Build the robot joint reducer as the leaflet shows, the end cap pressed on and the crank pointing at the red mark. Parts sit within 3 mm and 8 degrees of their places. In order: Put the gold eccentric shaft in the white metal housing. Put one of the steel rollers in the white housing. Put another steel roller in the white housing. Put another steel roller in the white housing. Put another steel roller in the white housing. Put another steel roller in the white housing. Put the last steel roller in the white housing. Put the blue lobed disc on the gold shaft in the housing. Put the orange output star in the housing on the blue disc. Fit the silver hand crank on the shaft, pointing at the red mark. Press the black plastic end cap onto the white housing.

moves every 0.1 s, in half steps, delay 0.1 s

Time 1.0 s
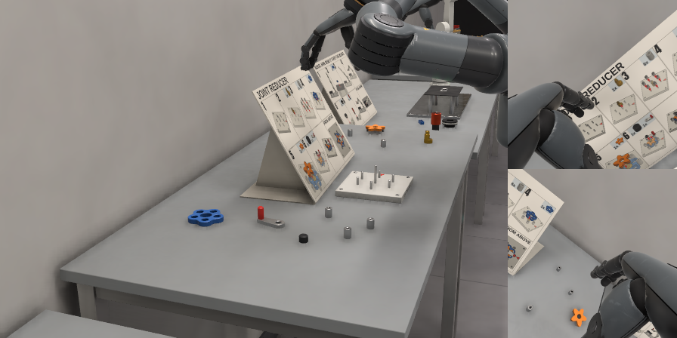C518 R615559735500600500408500540096t517487622i529606624m506607625r482607621e705570717 L544559635500600500591500460096t517513622i529394623m506393625r482393621e553536538

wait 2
Rr501490501
Rr504458495
Rr505437468
Rr504448448
Rr501476454
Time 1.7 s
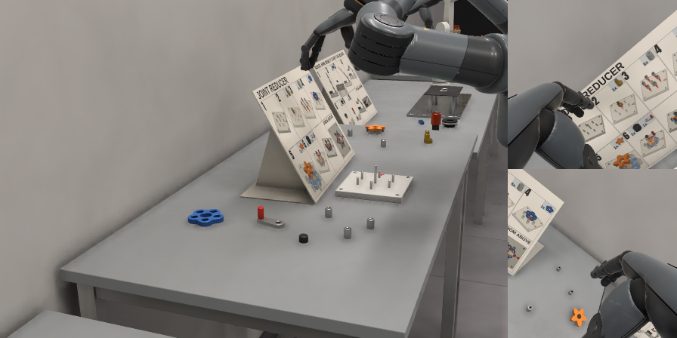C518 R615559735500600500408500540096t517487622i529606624m506607625r486564614e705570717 L544559635500600500591500460096t517513622i529394623m506393625r482393621e553536538

hold
Rr500500493
Rr500501497
R502506499t500506502i499494501m500494500
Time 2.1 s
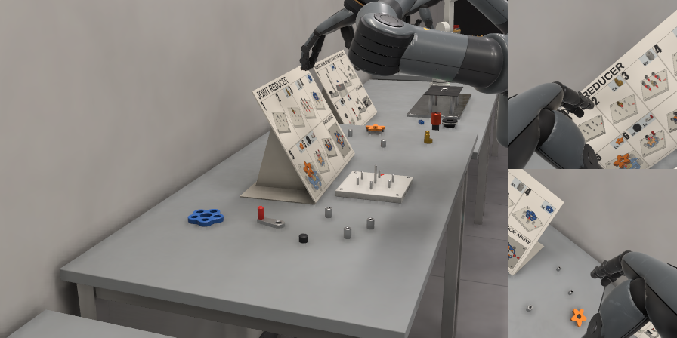C518 R615559735500600500408500540096t517487622i529606624m506607625r487540568e705570717 L544559635500600500591500460096t517513622i529394623m506393625r482393621e553536538

R506518499500498500500t500511502i499489501m500488500
R512534500500494500500t500512502i499489501m500488500
R514546501500492500500t500512500i499488500m500488500
R519560500500490500500t500509500i499488500m500488500
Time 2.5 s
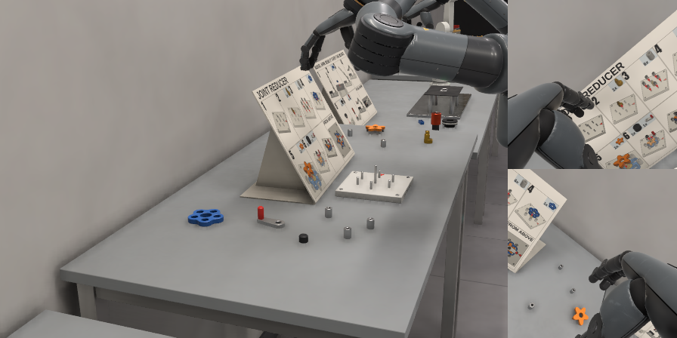C518 R616563735500600500407500538083t517497624i528595625m506597625r487541567e706573716 L544559635500600500592500460096t517513622i529394623m506393625r482393621e553536538

R522576498500488500500t500509500i499489500m500488500
R525588499500486500500t500511500i499489500m500488500
R528594500502486499500t500510500i499488500m500488500
R528598500501484497500t500509500i500495500m500495500
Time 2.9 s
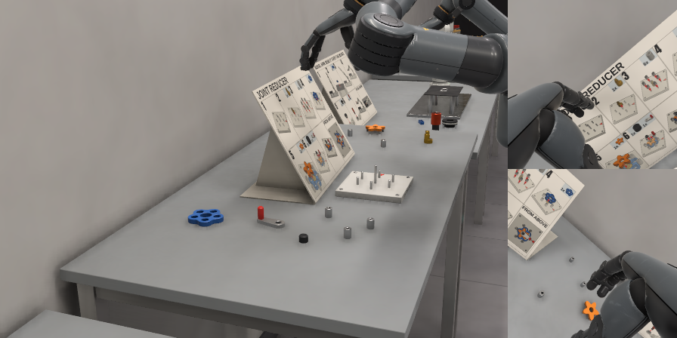C518 R620579735499600500404499530057t517509624i527581625m506582625r487541567e712585707 L544559635500600500591500460096t517513622i529394623m506393625r482393621e553536538

R527600498499484498500t500508500i500495500m500495500e537534441
R527598498500484500500t500503499i500496499m500497499
R527596498500486500500t501515497i499489498m500489498r500500498
R521586499500488500500t500502500i500499500m500499500r500499500
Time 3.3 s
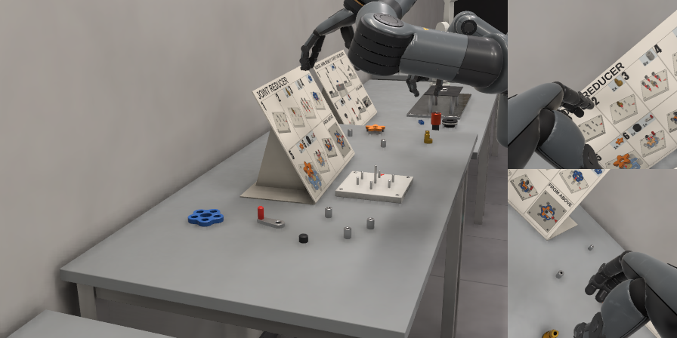C518 R626600735500600500402500518038t517519624i526573625m506574624r487541567e720594694 L544559635500600500591500460096t517513622i529394623m506393625r482393621e553536538

R516576500500488500500t500510498i500497499m500496499r500500499
R513562499500490500500t499495501i500505501m500504501r500500501
R511550498500492500500
R506538499502494499500
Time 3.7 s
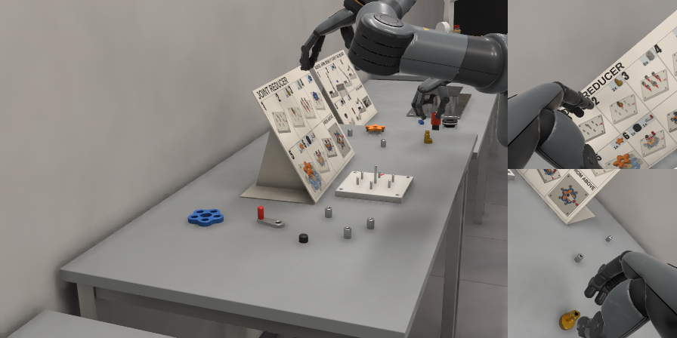C518 R630617735499600500400499509026t517527622i526569624m506570624r487540566e723598686 L544559635500600500591500460096t517513622i529394623m506393625r482393621e553536538

R503526501500496500500
R501514502
R500504500
hold
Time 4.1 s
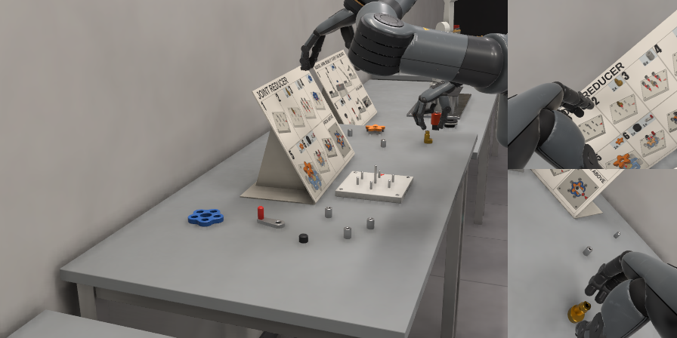C518 R631623735499600500400499506035t517521624i526572625m506572624r487540566e723598684 L544559635500600500591500460096t517513622i529394623m506393625r482393621e553536538

hold
R500502500
R494508501
R487516501t500504500i500497500m500497500
R487522501t500506500i500495500m500495500
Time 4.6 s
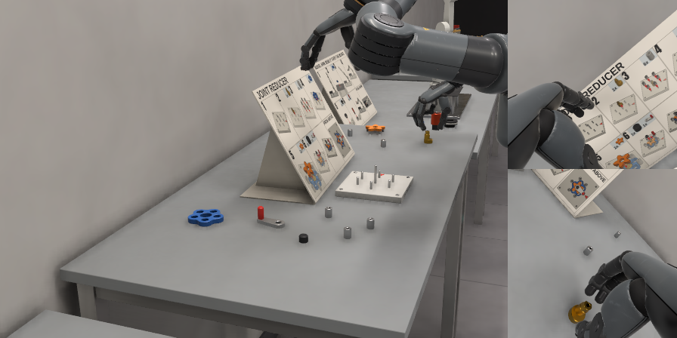C518 R630624735499600500400499506035t517521624i526572625m506572624r487540566e723599684 L544559635500600500591500460096t517513622i529394623m506393625r482393621e553536538

R489524502i500495500
R496522500t500505500i500495500m500495500
R499518498t500504500i500495500m500495500
R502510499t500504500i499495500m500495500
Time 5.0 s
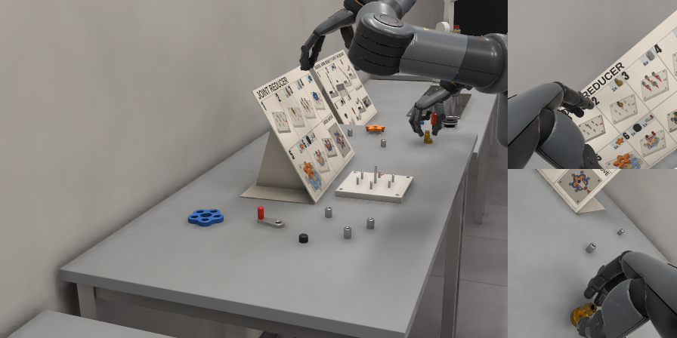C518 R628629735499600500400499506024t517527624i525567625m506567624r487540566e722600684 L544559635500600500592500460096t517513622i529394623m506393625r482393621e553536538

R500502500t500504500i499495500m500495500
Rt500504500i499494500m500495500
Rt500504500i499494500m500495500
R500500500t500504500i499494500m500495500
